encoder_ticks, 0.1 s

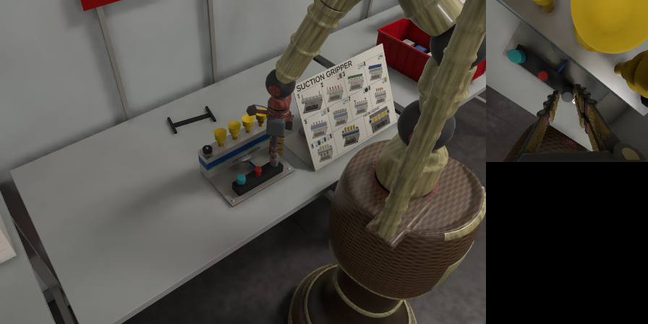R joints -18 0 42 115 1 23 165, 398 126 87, 0 1 -100, 54 -84 0, 34. Torso joints 284. Base. Camera -195 831 1018, 50 -48 -72, -70 -72 -1
1838,2045,2525,3353,2059,2309,3926,34,284,0,0,2048

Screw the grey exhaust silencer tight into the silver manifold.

1839,2045,2526,3353,2063,2308,3920,39,284,0,0,2048
